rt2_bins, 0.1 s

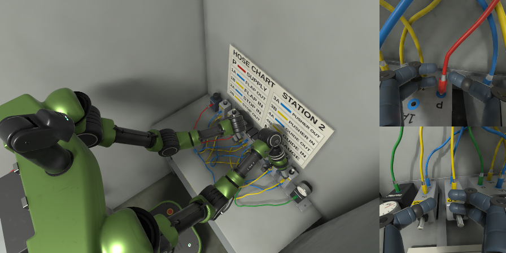R 685 -188 175, 9 0 -100, 0 100 0, 18, tips 0 -18 130, 12 16 131, -12 17 131. L 684 110 59, 14 -10 -99, 2 100 -10, 15, tips 0 17 129, 12 -16 131, -12 -16 130. Base. Camera 212 -380 1277, 22 48 -85, 83 -54 -10

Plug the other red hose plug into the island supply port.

0 128 128 128 128 128 128 220 128 128 128 128 128 128 128 128 128 128 128 128 128 128 128 223 128 128 128 128 128 128 128 128 128 128 128 128
